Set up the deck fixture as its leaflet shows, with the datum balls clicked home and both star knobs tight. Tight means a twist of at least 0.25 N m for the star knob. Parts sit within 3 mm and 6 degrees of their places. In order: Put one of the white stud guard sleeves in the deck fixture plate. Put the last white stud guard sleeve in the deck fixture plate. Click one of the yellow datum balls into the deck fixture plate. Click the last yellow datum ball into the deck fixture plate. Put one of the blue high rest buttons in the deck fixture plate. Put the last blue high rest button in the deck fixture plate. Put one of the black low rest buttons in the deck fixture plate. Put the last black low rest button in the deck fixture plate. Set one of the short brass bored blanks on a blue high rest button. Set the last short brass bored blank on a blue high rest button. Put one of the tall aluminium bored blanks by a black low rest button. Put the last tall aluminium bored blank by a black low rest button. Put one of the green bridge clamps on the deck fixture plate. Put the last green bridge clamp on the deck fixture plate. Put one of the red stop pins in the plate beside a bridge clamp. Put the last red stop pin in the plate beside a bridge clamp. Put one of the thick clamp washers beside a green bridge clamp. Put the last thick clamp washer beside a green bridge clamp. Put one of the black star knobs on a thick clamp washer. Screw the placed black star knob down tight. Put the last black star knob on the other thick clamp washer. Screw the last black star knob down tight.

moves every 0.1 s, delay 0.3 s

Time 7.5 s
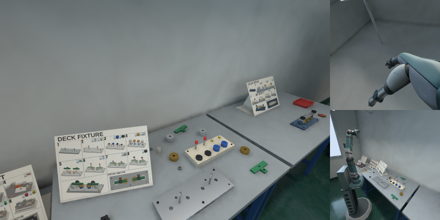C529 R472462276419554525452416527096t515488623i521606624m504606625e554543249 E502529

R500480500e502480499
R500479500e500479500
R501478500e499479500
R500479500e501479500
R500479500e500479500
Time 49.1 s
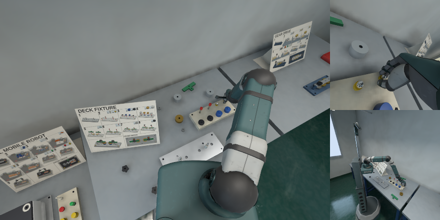C559 R605728407502600505542495591012t515533624i524559625m506560625e576602335 E502558

R500493500
R500483498
R497475486t501513496
R494473473t501511497i498494498m500493498
R491477461500501500500t500510497i498495498m500494498
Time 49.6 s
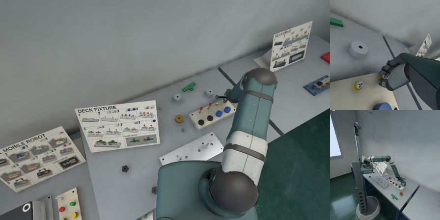C559 R605726407502600505542495591009t515534623i524558625m506559625e576601334 E502558

R489484453t500509497
R488489449499502500500t500508498i499496499m500495498
R488492448499502500500i500496499m500496498
R487494448499502500500t500507498
R487497448499502500500i500497499
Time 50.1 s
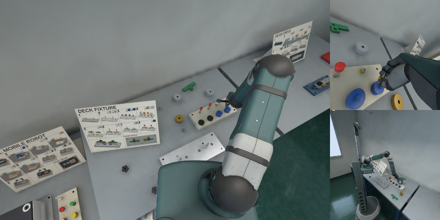C559 R600714389503600505543494590010t515534624i523558625m506559625e575583329 E502558

R488499448499503500500t500506498m501497499
R488501448499503500500
R488503448499504500500i499498499
R488504448500504500500
R488507448500504500500
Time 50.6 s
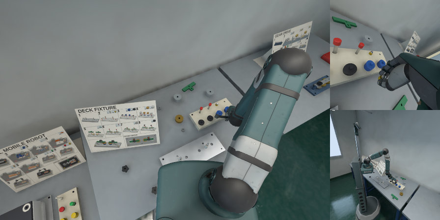C559 R593712361503600505547494588011t515533624i524558625m506559625e576574323 E502558

R489510450499505500500
R489514452499505500500t500507498i499497499m499496498
R490517456499505500500t500508498
R493519469499504500500
R497518483i500496499m500496498
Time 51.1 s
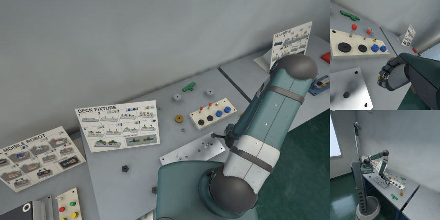C559 R586716333504600504554494584011t515533624i524559625m507559625e582578322 E502558

R499511493m500495498
R500504498
hold
Rt499508498i499497499m500496498
Rt499507498
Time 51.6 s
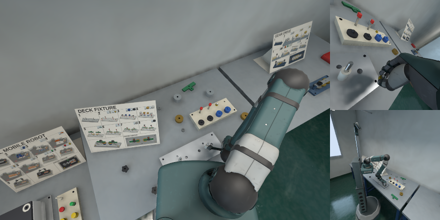C559 R583723322504600503558495581010t515533624i524558625m506559625e589592324 E502558

hold
hold
R500504499501501501500t500506498m500496499
R499508500501502501500
R499510500
R500509500
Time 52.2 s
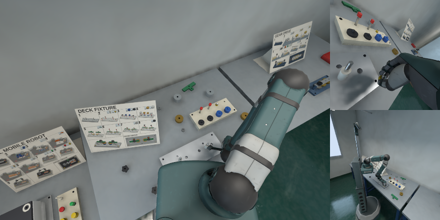C559 R583724322504600503558495581011t515533624i524558625m506559625e590592324 E502558

R500509500
R500508500
R500506500t500508498m500496498
hold
Rt500509497m500495498
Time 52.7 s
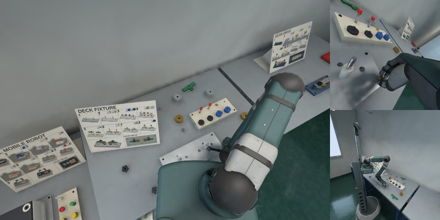C559 R583728322503600504559495580011t515533624i524558625m506559625e590597325 E502558

Ri499497499
Rt500510497
Ri499496499
R500502500t500508498i500497499m500496498
R500501500t500503500i500499500m500498500
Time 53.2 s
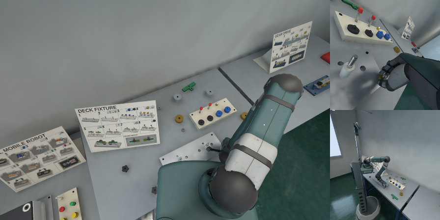C559 R583729322503600504559495580010t515534623i524558625m506559625e591598326 E502558

R500499500t500501500m500499500
R500496500t500501500m500499500
R500494499499501501500
R500495499
hold
hold
